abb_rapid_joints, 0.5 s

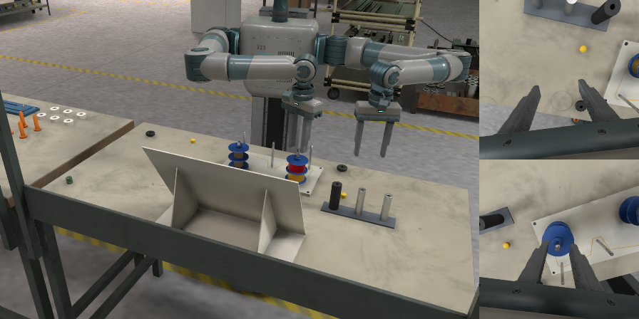R joints 94 -1 -85 85 -87 95 -55, 553 140 148, 0 0 -100, -62 -79 0, 40. L joints 99 63 -92 115 -84 94 -120, 528 368 140, 0 0 -100, 15 -99 0, 72. Torso joints 678. Base. Camera 1822 189 787, -86 -16 -48, -20 98 2
T_ROB_R: MoveAbsJ [94.0,-1.5,-84.8,84.8,-86.5,95.3,-55.4], vmax, fine, tool0;
T_ROB_R: g_MoveTo 40.2;
T_ROB_L: MoveAbsJ [99.1,63.5,-92.1,114.8,-84.0,93.6,-120.2], vmax, fine, tool0;
T_ROB_L: g_MoveTo 71.8;
Set_torso [677.5];
Set_base [0.0,0.0,0.0];

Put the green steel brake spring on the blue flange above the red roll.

T_ROB_R: MoveAbsJ [94.6,11.1,-83.3,93.2,-85.2,97.1,-60.2], vmax, fine, tool0;
Set_base [0.1,-0.1,0.0];
